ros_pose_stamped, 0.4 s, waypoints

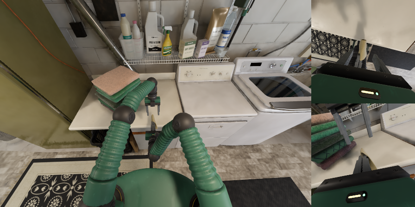R 532 41 105, 96 12 -25, 10 -99 -8, 2. L 586 41 164, -24 -3 -97, 12 -99 0, 72. Base. Head 4 49. Camera 113 -22 837, 65 6 -76, 7 -100 -2
right_pose: {position: {x: 0.5321, y: 0.0411, z: 0.1047}, orientation: {x: -0.789, y: -0.014, z: -0.611, w: 0.063}}
right_gripper: {position: 0.0019}
left_pose: {position: {x: 0.5862, y: 0.0411, z: 0.1639}, orientation: {x: 0.991, y: 0.059, z: -0.123, w: 0.008}}
left_gripper: {position: 0.0717}
base: {forward: 0.0000, left: 0.0000, turn_left: 0.000}
head: {pan: 0.070, tilt: 0.857}

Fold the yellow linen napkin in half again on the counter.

right_pose: {position: {x: 0.5303, y: 0.0435, z: 0.1054}, orientation: {x: -0.790, y: -0.048, z: -0.611, w: 0.035}}
right_gripper: {position: 0.0000}
base: {forward: 0.0003, left: 0.0000, turn_left: 0.000}
head: {pan: 0.077, tilt: 0.855}
